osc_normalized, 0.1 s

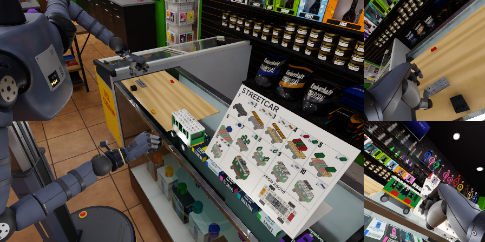R 452 -48 73, 79 36 -50, 45 21 87, 0, tips 21 44 80, 18 47 124, 6 43 74, -10 40 66, -22 39 60. L 301 588 64, 1 0 -100, -86 -52 -1, 23, tips 16 -20 107, 16 -74 108, 6 -43 74, -10 -40 66, -21 -39 60. Base. Camera 511 -748 674, 2 82 -58, 100 -3 0

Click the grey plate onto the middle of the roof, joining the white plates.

[0.000, 0.000, 0.000, 0.000, 0.000, 0.000, 1.00, 0.000, 0.000, 0.000, 0.000, 0.000, 0.000, 0.000, 0.000, 0.000, 0.000, 0.000, 0.000, 0.000, 0.000, 0.000, 0.000, 0.000, 0.000, 0.000, 0.000, 0.000, 0.51, 0.000, 0.000, 0.000, 0.000, 0.000, 0.000, 0.000, 0.000, 0.000, 0.000, 0.000, 0.000, 0.000, 0.000, 0.000, 0.000, 0.000, 0.000]
